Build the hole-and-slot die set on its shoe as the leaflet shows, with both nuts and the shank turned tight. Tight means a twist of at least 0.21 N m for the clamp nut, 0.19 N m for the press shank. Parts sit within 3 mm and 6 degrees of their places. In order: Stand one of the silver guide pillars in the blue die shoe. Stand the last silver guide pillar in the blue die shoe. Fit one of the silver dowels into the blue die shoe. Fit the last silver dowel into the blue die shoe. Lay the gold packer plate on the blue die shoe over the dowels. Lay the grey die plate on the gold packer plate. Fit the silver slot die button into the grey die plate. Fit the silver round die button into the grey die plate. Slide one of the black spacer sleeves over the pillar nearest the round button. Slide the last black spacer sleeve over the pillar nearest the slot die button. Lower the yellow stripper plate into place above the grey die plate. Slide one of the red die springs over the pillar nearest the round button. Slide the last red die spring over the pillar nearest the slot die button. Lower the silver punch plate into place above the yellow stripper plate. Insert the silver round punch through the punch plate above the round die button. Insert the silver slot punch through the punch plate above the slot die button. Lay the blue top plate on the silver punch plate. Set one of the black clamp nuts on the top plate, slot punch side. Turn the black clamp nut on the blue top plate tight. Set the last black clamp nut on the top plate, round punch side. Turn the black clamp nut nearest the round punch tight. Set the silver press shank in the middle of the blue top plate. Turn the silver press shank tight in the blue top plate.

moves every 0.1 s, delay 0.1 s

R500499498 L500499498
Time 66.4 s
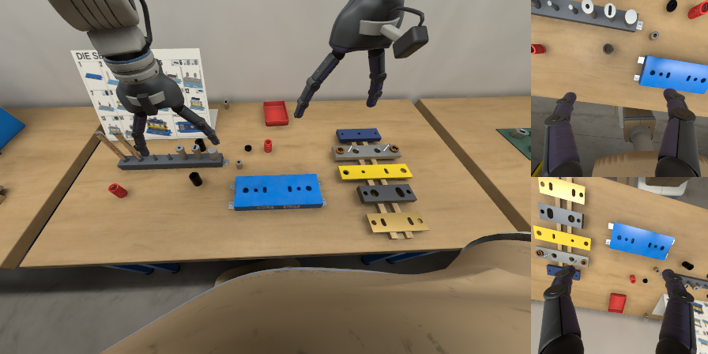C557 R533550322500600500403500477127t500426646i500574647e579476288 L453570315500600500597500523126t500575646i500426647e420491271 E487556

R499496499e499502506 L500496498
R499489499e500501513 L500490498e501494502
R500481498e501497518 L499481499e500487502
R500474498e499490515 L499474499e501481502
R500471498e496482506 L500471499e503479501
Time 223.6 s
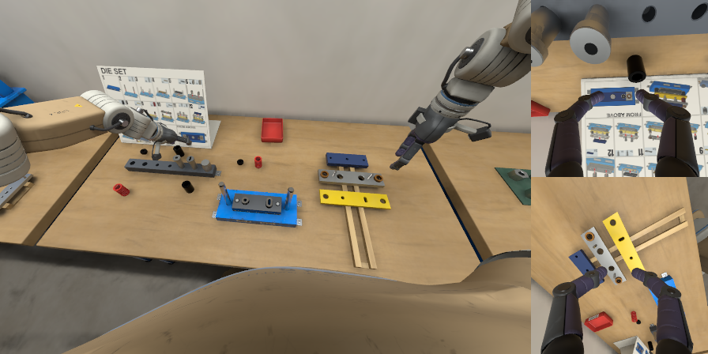C557 R586590323500600500441500419036t500473646i500526647e622508284 L410628374505585553400500509047t500532646i500469647e401544286 E491556

L490508500
L499506498
L500502498
hold
hold
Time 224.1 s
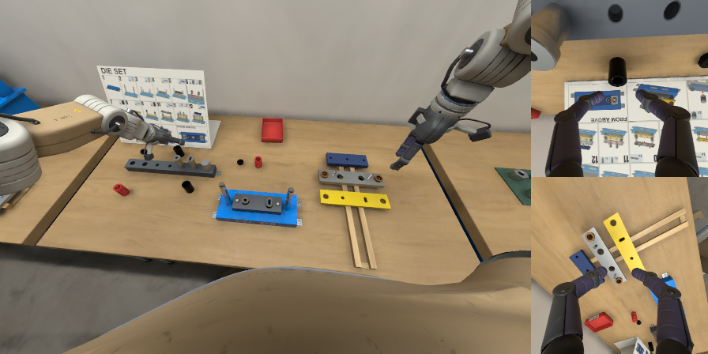C557 R586590323500600500441500419036t500473646i500526647e622508284 L405631375505585553400500509047t500532646i500469647e402547286 E491556

hold
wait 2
L500503498
L501509497
L501514497
L501516497
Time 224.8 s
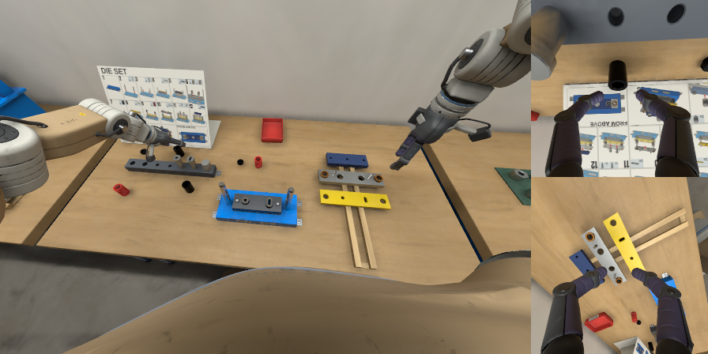C557 R586590323500600500441500419036t500473646i500526647e622508284 L406633375504585553400500509047t500532646i500469647e403548287 E491556

L501514498
L500510497
hold
L500500497
hold
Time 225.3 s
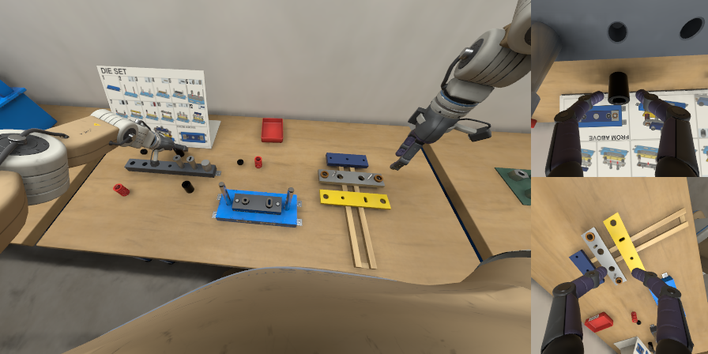C557 R586590323500600500441500419036t500473646i500526647e622508284 L406639375505585553400500509047t500532646i500469647e407554287 E491556

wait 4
L500498496
hold
hold
hold
Lt500495500i500505500
hold
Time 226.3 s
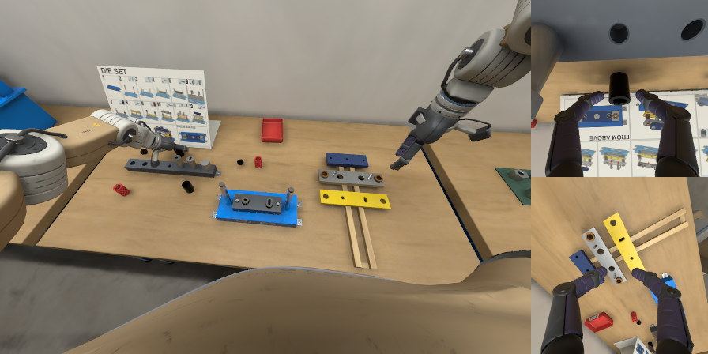C557 R586590323500600500441500419036t500473646i500526647e622508284 L406639375504585553400500509047t500532646i500469647e406554287 E491556

Lt500495500i500505500
Lt500495500i500505500
Lt500495500i500505500
Lt500495500i500505500
Lt500495500i500505500
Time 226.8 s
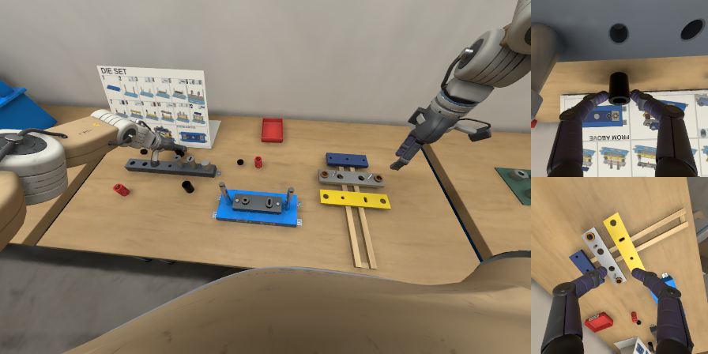C557 R586590323500600500441500419036t500473646i500526647e622508284 L406639375504585553400500509031t500524646i500477647e406554287 E491556

Lt500498499i500505498
Lt500492497i500514495
Lt500486494i500522491
Lt500484494i500523491
Lt500484494i500523491
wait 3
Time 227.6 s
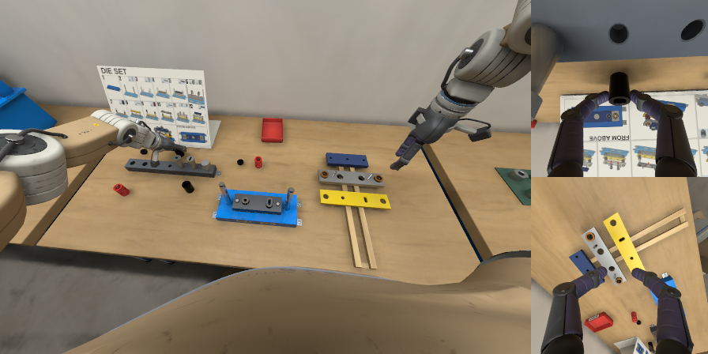C557 R586590323500600500441500419036t500473646i500526647e622508284 L406639375504585553400500509026t500522645i500479646e406554287 E491556

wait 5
L500496498
L500489497
L500479497
L502465494500502499500
L507453490500505499500e477461497
L513449483500509500500
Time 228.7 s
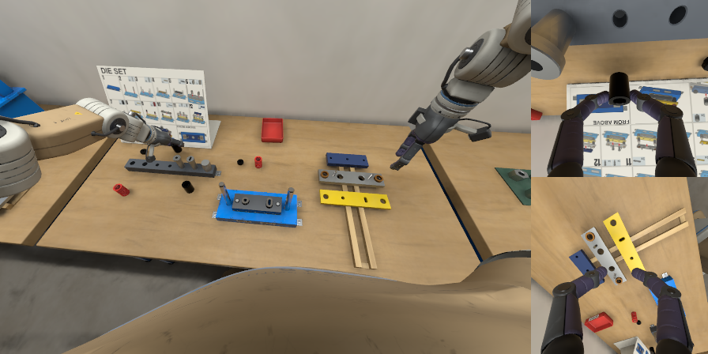C557 R586590323500600500441500419036t500473646i500526647e622508284 L407630374506585553401500510026t500522645i500479646e401547286 E491556

L521452476499513500500
L528462468499518500500
L533470464499522500500
L536478461499524499500
L538481459499525499500
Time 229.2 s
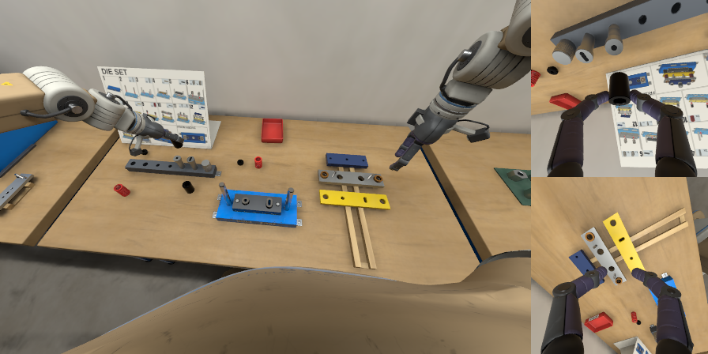C557 R586591323500600500441500419036t500473646i500526647e622508285 L421610360520585549408499538026t500522645i500479646e387529279 E491556

L537484460499524499500e493484491
L538484460499525500500
L538484459499525500500
L538483460500525499500
L539483460499525499500
